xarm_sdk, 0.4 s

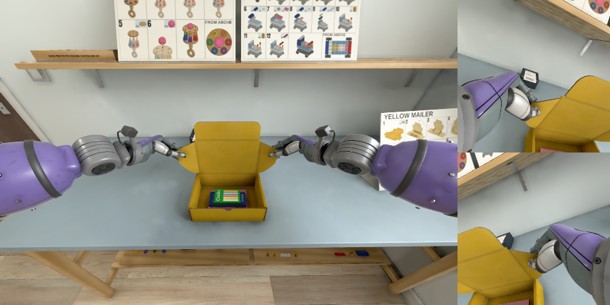R 611 -147 178, 24 78 -58, 95 -30 0, 0, tips 15 39 124, 21 52 125, 4 54 124, -13 54 123. L 611 158 178, 25 -77 -58, -95 -31 0, 0, tips 15 -37 125, 21 -49 125, 4 -51 125, -13 -52 122. Base. Head 0 36. Camera 194 0 477, 81 0 -58, 0 -100 0
right.set_servo_cartesian([610.9, -147.0, 177.8, -179.6, -54.4, 72.3])
right.set_gripper_position(0)
right.move_thumb(14.6, 39.2, 123.7)
right.move_index(21.4, 52.1, 124.9)
right.move_middle(3.9, 53.9, 124.5)
right.move_ring(-12.6, 54.1, 122.7)
left.set_servo_cartesian([610.6, 158.1, 177.8, 179.8, -54.5, -71.8])
left.set_gripper_position(0)
left.move_thumb(14.6, -36.6, 124.6)
left.move_index(21.0, -49.3, 125.3)
left.move_middle(3.8, -51.1, 125.2)
left.move_ring(-12.9, -51.5, 122.2)
base.move(0.0, 0.0, 0.0)
head.move(0.0, 35.6)

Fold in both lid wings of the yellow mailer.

right.set_servo_cartesian([600.0, -139.1, 178.5, -180.1, -55.1, 59.4])
right.move_thumb(16.8, 51.7, 119.4)
right.move_index(20.8, 45.2, 122.3)
right.move_middle(4.1, 51.4, 123.4)
right.move_ring(-12.0, 49.6, 120.4)
left.set_servo_cartesian([599.6, 149.0, 178.2, 179.9, -54.7, -59.0])
left.set_gripper_position(2)
left.move_thumb(16.9, -51.0, 119.7)
left.move_index(20.0, -42.1, 122.9)
left.move_middle(4.0, -48.1, 123.8)
left.move_ring(-12.1, -46.8, 120.6)
